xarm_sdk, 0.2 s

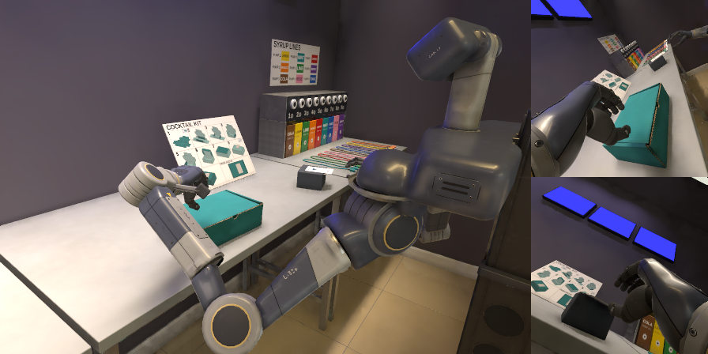R 503 -521 968, 90 40 -17, 16 7 98, 30, tips 15 24 124, 21 69 125, 4 69 125, -13 70 122, -28 72 109. L 537 246 1044, 26 -51 -82, -37 73 -57, 30, tips 15 -24 124, 21 -70 125, 4 -69 125, -12 -70 122, -28 -72 109. Base. Camera -102 743 1368, 61 -73 -31, -75 -66 4
right.set_servo_cartesian([503.0, -521.4, 968.3, 100.0, 0.0, 113.7])
right.set_gripper_position(265)
right.move_thumb(15.2, 24.5, 124.0)
right.move_index(21.1, 69.4, 125.3)
right.move_middle(4.2, 69.4, 124.9)
right.move_ring(-12.6, 69.9, 121.7)
right.move_little(-27.9, 72.1, 109.4)
left.set_servo_cartesian([537.2, 245.7, 1043.6, -145.1, 0.0, -152.9])
left.set_gripper_position(268)
left.move_thumb(15.1, -24.2, 124.4)
left.move_index(21.1, -69.6, 125.2)
left.move_middle(4.1, -69.4, 125.3)
left.move_ring(-12.2, -69.8, 121.5)
left.move_little(-27.7, -72.4, 108.9)
base.move(0.0, 0.0, 0.0)

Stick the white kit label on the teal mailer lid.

right.set_servo_cartesian([511.6, -517.9, 965.5, 100.0, 0.0, 113.7])
right.set_gripper_position(263)
right.move_thumb(15.3, 24.4, 124.0)
right.move_index(21.2, 69.6, 125.4)
right.move_middle(4.2, 69.9, 125.0)
right.move_ring(-12.6, 70.3, 121.8)
right.move_little(-27.9, 72.0, 109.4)
left.set_servo_cartesian([537.4, 246.0, 1043.3, -145.1, -0.1, -152.9])
left.set_gripper_position(267)
left.move_thumb(14.4, -24.3, 124.4)
left.move_index(20.8, -69.1, 125.4)
left.move_middle(4.0, -70.2, 125.3)
left.move_ring(-12.3, -70.5, 121.6)
base.move(0.0, -0.1, 0.0)
